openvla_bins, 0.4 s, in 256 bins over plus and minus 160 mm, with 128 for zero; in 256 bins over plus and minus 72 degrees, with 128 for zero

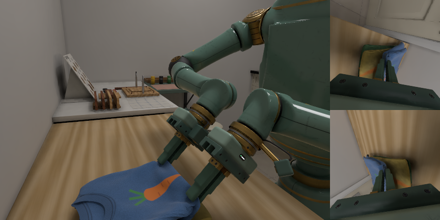R 0 121 499, -64 76 -11, 62 60 50, 6. L 57 157 386, -66 74 -6, -63 -60 -50, 7. Base. Camera 347, 2 -96 -29

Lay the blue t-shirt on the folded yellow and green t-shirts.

136 131 132 128 128 128 17 136 132 132 128 128 128 18 128 128 128
